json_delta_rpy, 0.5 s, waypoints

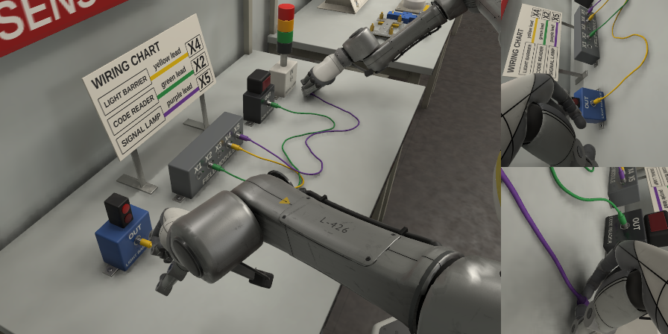R 646 -473 6, 52 -24 -82, 42 91 0, 0, tips 18 39 122, 19 64 123, 7 47 78, -11 44 70. L 617 464 192, 45 21 -87, -42 91 0, 12, tips 16 -31 122, 18 -71 124, 7 -47 80, -11 -44 71. Camera 336 808 731, 29 -72 -62, -93 -38 0

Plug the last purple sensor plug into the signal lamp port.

{"right": {"position": {"x": -4.7, "y": 1.0, "z": 36.3}, "rotation": {"roll": 0.0, "pitch": 0.7, "yaw": 2.4}, "thumb": {"thumb_x": 1.0, "thumb_y": 11.7, "thumb_z": -4.5}, "index": {"index_x": 2.0, "index_y": -11.1, "index_z": -5.4}, "middle": {"middle_x": 0.1, "middle_y": 0.1, "middle_z": -6.1}, "ring": {"ring_x": 0.0, "ring_y": 0.5, "ring_z": -5.7}}, "left": {"position": {"x": 0.0, "y": -0.7, "z": 0.4}, "grip": 0.11, "thumb": {"thumb_x": 0.3, "thumb_y": -0.1, "thumb_z": 0.0}, "index": {"index_x": -0.3, "index_y": -0.1, "index_z": 0.0}, "middle": {"middle_x": 0.0, "middle_y": 0.6, "middle_z": 0.1}, "ring": {"ring_x": 0.0, "ring_y": 0.0, "ring_z": 0.2}}}
